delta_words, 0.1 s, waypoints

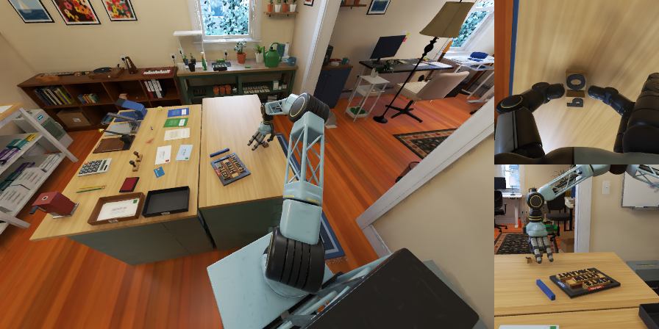R 137 814 979, 0 100 0, -87 0 -50, 39, tips 0 -32 158, 30 123 158, 0 30 160, -30 124 157. Camera 846, 0 74 68, 100 0 0

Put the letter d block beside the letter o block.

R left 10 up 20 near 10 tipleft 1 close 1t500500500i500502498m500498500r500500500
